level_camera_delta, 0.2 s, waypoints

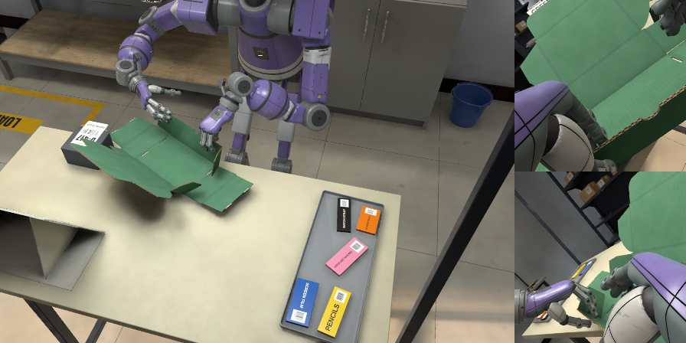R -297 985 1205, 95 26 -14, -13 -5 -99, 96, tips 15 -13 123, 22 106 124, 3 106 125, -13 107 121. L -174 1058 1082, -12 99 -12, 68 17 71, 10, tips 15 -31 124, 21 -54 125, 4 -58 125, -13 -55 122. Base. Camera 1916, -1 74 67, 100 2 0

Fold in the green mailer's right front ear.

R516504509500509500500t500500500i500500500m500500500r500500500 L527500488500498500496t500496500i500497499m500505500r500503500 B500500500
